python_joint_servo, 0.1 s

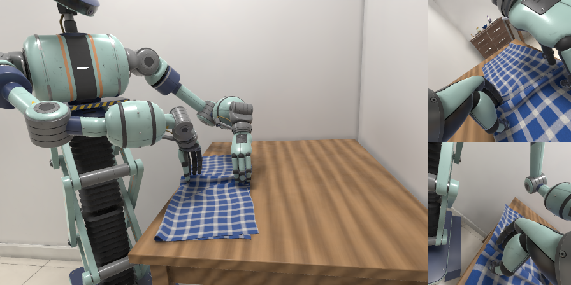R joints 67 -10 -89 69 99 -70 -67, 358 216 785, 0 -1 -100, -76 65 -1, 40, tips 15 19 124, 22 75 126, 4 74 125, -13 74 122. L joints 1 48 -2 111 64 -69 -23, 462 337 773, -1 0 -100, -78 63 1, 41, tips 15 -19 124, 21 -75 126, 4 -75 125, -12 -74 122. Torso joints 361. Camera 1162 -198 1117, -81 53 -25, 56 83 -8
right.servo_j([1.161, -0.168, -1.552, 1.207, 1.734, -1.222, -1.175])
right.gripper.move(0.040)
right.move_thumb(0.015, 0.019, 0.124)
right.move_index(0.022, 0.075, 0.126)
right.move_middle(0.004, 0.074, 0.125)
right.move_ring(-0.013, 0.074, 0.122)
left.servo_j([0.020, 0.841, -0.039, 1.936, 1.112, -1.197, -0.401])
left.gripper.move(0.041)
left.move_thumb(0.015, -0.019, 0.124)
left.move_index(0.021, -0.075, 0.126)
left.move_middle(0.004, -0.075, 0.125)
left.move_ring(-0.012, -0.074, 0.122)
torso.move(0.361)

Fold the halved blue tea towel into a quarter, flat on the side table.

right.servo_j([1.164, -0.168, -1.551, 1.208, 1.735, -1.223, -1.173])
right.move_index(0.022, 0.074, 0.126)
right.move_middle(0.004, 0.075, 0.125)
left.servo_j([0.023, 0.843, -0.039, 1.938, 1.114, -1.201, -0.398])
left.gripper.move(0.039)
left.move_middle(0.004, -0.074, 0.125)
left.move_ring(-0.012, -0.075, 0.121)
